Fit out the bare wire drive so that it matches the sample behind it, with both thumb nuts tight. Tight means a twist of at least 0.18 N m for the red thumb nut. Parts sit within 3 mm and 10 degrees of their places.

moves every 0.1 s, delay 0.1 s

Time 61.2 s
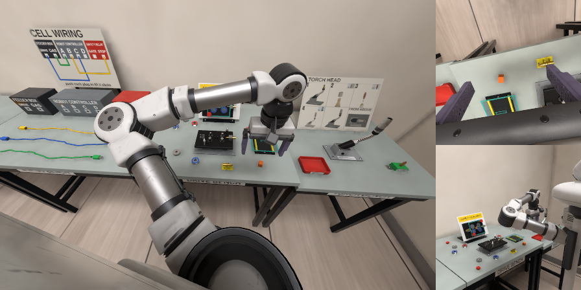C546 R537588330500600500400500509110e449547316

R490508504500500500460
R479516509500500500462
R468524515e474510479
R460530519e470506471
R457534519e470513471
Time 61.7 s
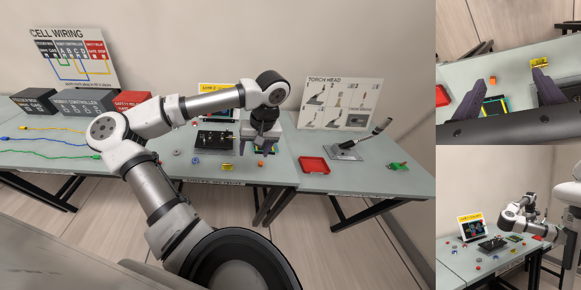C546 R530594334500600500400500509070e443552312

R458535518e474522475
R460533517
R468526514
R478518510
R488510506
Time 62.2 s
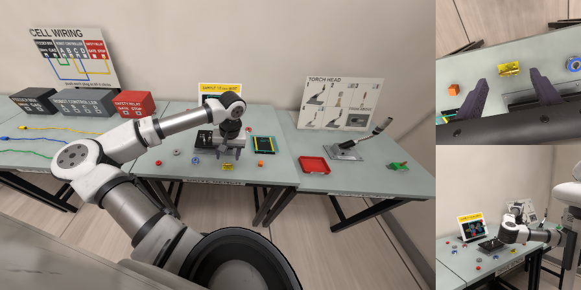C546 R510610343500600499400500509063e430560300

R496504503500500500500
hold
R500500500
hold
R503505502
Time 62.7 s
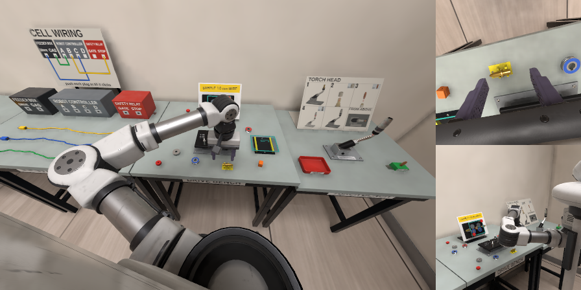C546 R506613345500600499400500509063e429562298

R509512506
R513521510
R515527512
R513526510
R507521506
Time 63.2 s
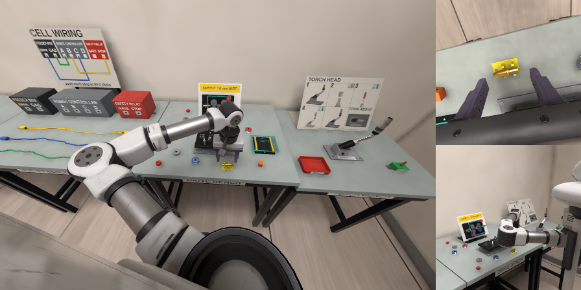C546 R512622349500600499400500509063e432565304

R502517503
R500515500
R500511499
R500506499
R500502500
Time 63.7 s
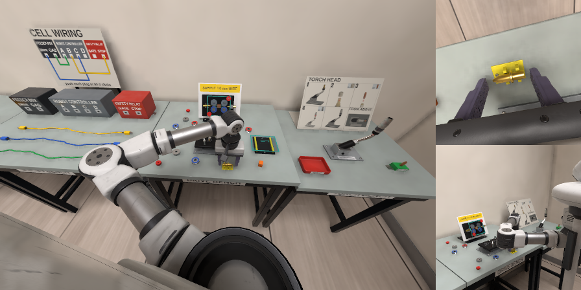C546 R513630350500600499400500509063e434570306

hold
R500500500500500500460
R500500500500500500460
R500500500500500500460
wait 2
R500500500500500500460
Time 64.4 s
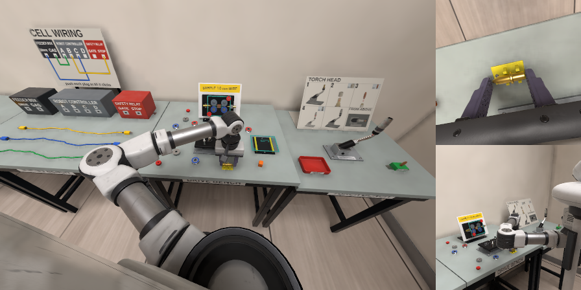C546 R513630350500600499400500509045e434570306

R500500500500500500490
R500500500500500500490
R500500500500500500490
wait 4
R500490500
R499477500
R495461504
R489453512
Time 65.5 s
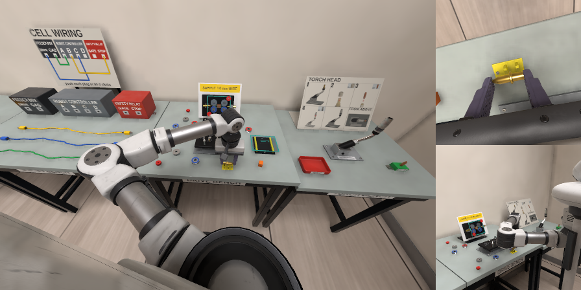C546 R513626350500600500400500509044e433568305

R478455527
R468465541
R461480549
R459491552
R459500552
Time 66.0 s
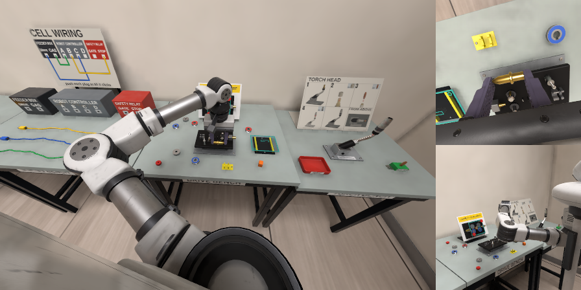C546 R501607365500600499400501509044e434560305

R460505550
R468511539
R479516526
R490520513
R496521505
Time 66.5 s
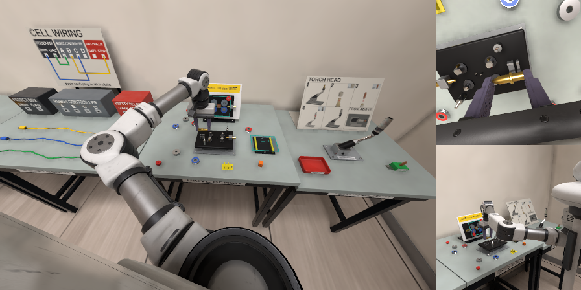C546 R484610387500600499400501509044e438562310

R499514501
hold
hold
hold
R501502499
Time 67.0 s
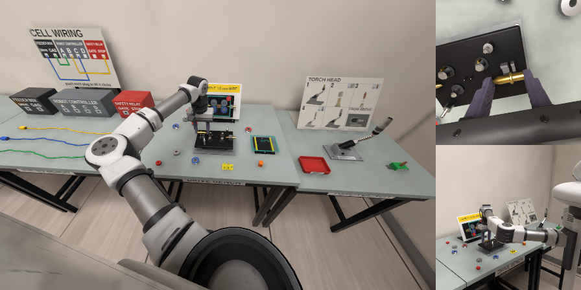C546 R483615388500600499400500509044e438565310

R502504499
R501506499
R500506500
R500506500
R500505500
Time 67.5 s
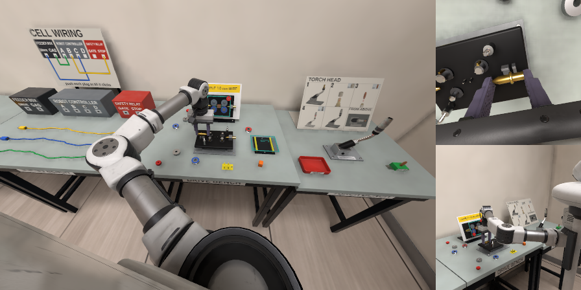C546 R483618388500600499400500509044e437566310

R500505500
R500506501
R500508501
R501508501
hold
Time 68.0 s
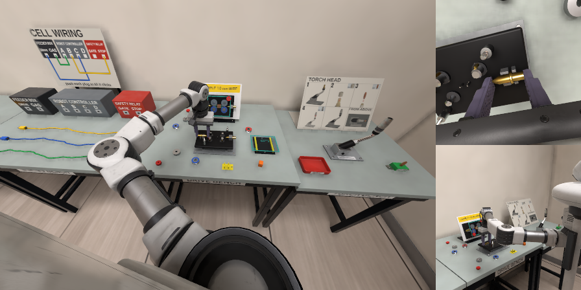C546 R483620388500600499400500509044e437567310

R501502501
hold
hold
R501502501500500500514
R501502501500500500506
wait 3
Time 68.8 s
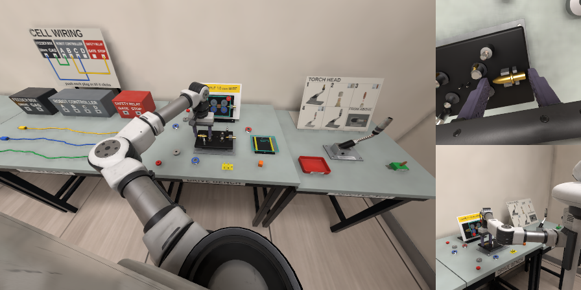C546 R483621388500600499400500509058e437567310

hold
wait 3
R499491500
R500479500
R507463497
R517454491
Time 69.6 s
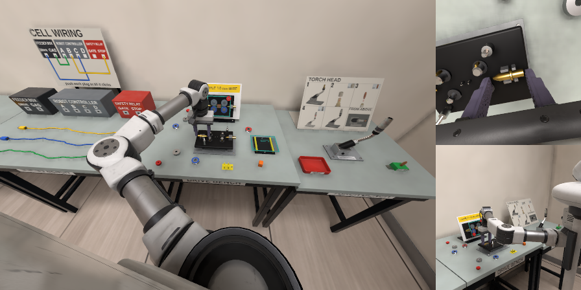C546 R483618388500600499400500509050e438566310

R533455482
R547464475
R557477472
R559487470
R560495469
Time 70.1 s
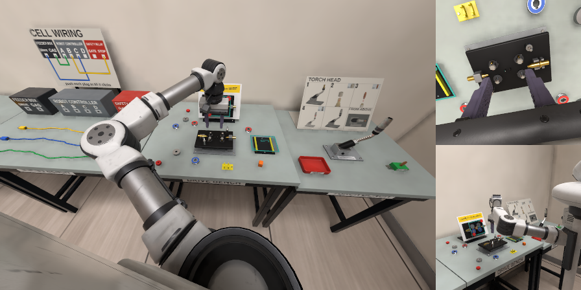C546 R501598378499600500400499509050e441555312

R561499468
R562500469
R563500470500500499500
R561499470
R559498470
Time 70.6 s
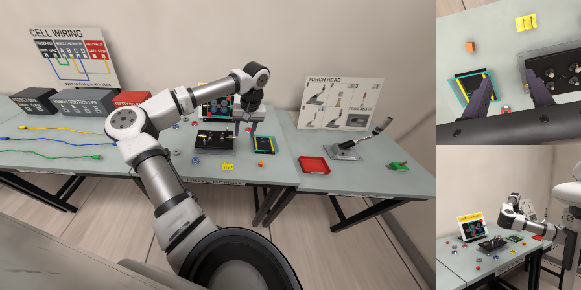C546 R532597362499600500400499509050e453551320

R558497469
R559498468
R560499469
R561500470
R563500471
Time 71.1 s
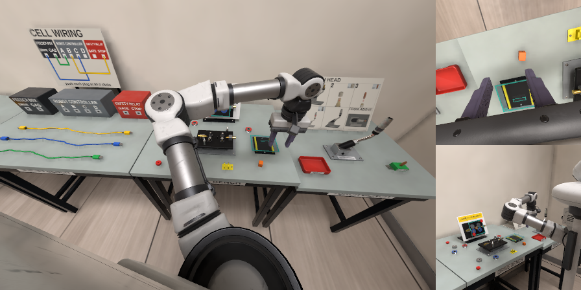C546 R562596345500600500400500509050e473547330

R564501472
R564502471
R562503469
R560502470
R556501474
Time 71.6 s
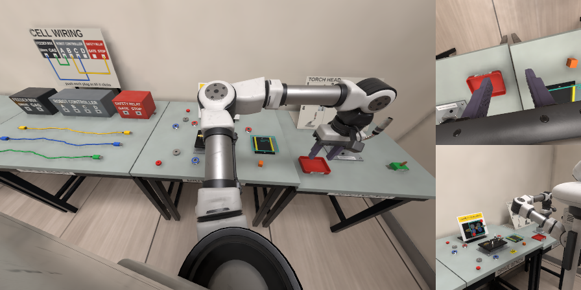C546 R594597329499600499400499509050e504544334

R544501480
R530501486
R515500493
hold
hold
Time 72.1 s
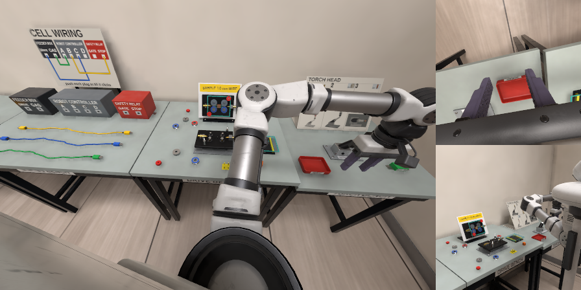C546 R613597319500600499400500509050e524544332

hold
hold
R490502502500499500505
R478505505500498500500
R462507510500496500500
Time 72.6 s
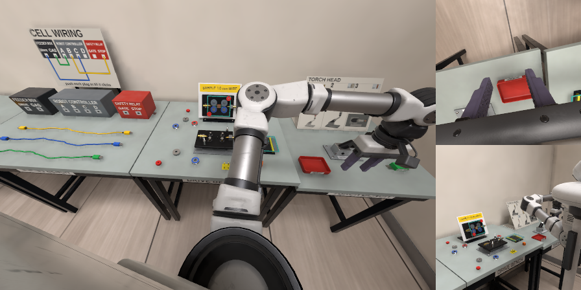C546 R612597320500600500400500508050e522544332

R449509515500494500500
R440512518500492500500
R437514518499491500500
R436515516499490501500
R436515515500490501500
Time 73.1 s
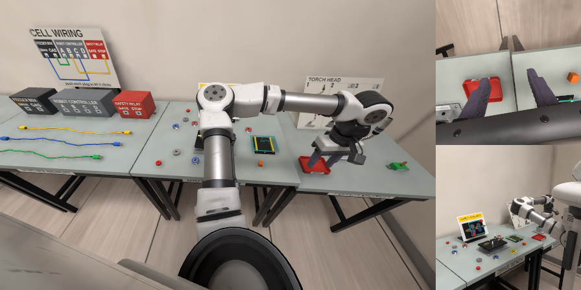C546 R587603327501600500400501497055e496546335

R436514515500489501500
R436513514500488500500
R435512513500487500500
R435511513500487501500
R436511516499487501500e449504467
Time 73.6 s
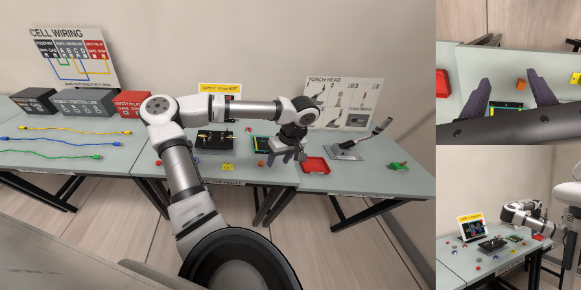C546 R554610335501600500403501477055e463550326

R437513518499488501500
R435513519500488500500
R433512518500488500500
R433513518500488501500
R434515518500489501500
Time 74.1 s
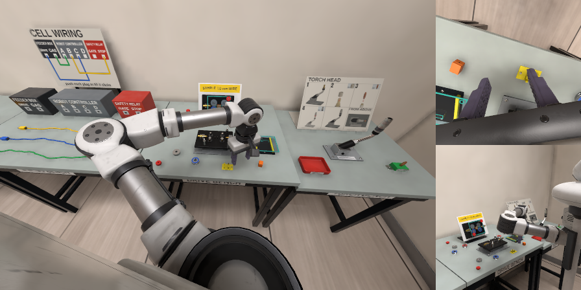C546 R521616345501600499410501456055e438554308

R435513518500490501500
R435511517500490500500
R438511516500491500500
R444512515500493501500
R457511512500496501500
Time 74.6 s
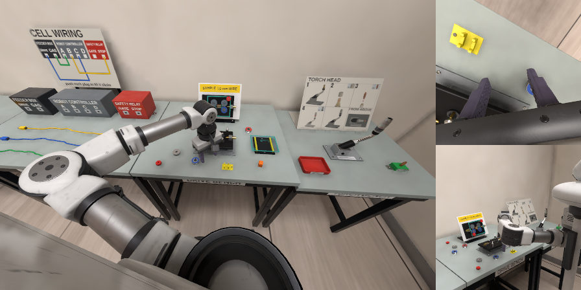C546 R488623355501600499419500441055e424559290

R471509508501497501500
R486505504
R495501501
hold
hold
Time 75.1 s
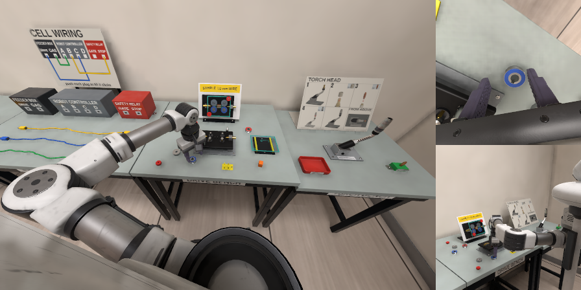C546 R475626358500600500422500437055e422561285

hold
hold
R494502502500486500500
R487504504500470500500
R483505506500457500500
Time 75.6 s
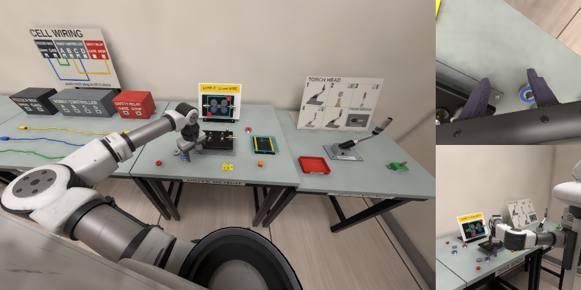C546 R474626359500600500427500432055e422561285

R483505506500453500500
R486505506500455500500
R489507505500461500500
R494511503500472500500
R497513501500482500500
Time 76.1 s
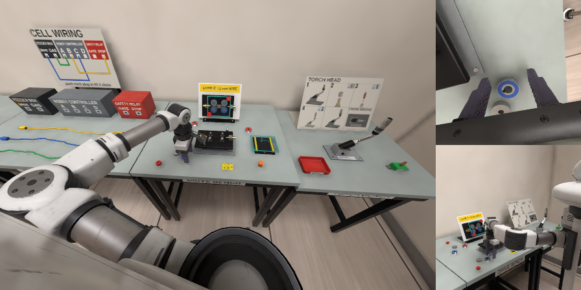C546 R466629362500600500493500400055e421560284

R499510500
R499505499500498500460
R499502500500500500460
R500500500500500500460
hold
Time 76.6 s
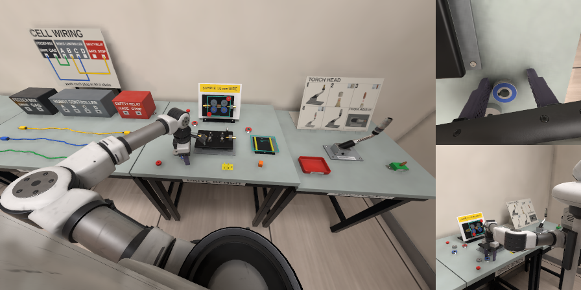C546 R465633362500600500509500400055e421562284

hold
R500500500500500500460
R500500500500500500472
hold
hold
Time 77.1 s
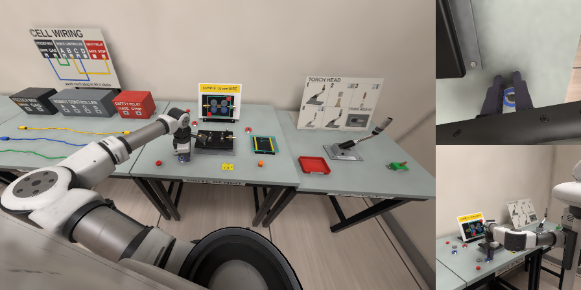C546 R465633362500600500509500400015e421562284

hold
hold
hold
R500492500
R500485500500500500540
R500483500500500500540
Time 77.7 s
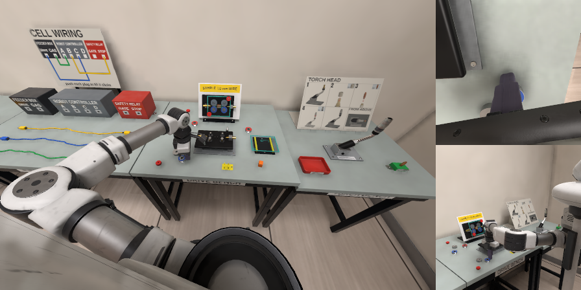C546 R465632362500600500509500400000e421561284

R499488500500500500540
R499493500500500500540
R500498500500500500537
hold
hold
